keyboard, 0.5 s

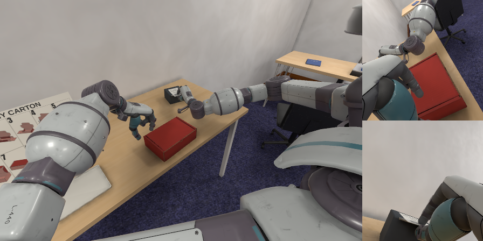R -19 584 1017, -37 57 73, -6 -80 59, 0, tips 22 50 153, 24 74 155, 8 54 92. L -159 484 534, 1 100 1, -64 1 -77, 31, tips 21 -23 153, 22 -93 155, 9 -54 93. Base. Camera 1480, 0 62 78, 100 1 0

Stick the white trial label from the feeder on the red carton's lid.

R> a3 r28 w4 thumb 0 4 -1 index 0 -4 -1 middle 0 1 -5 L> x1
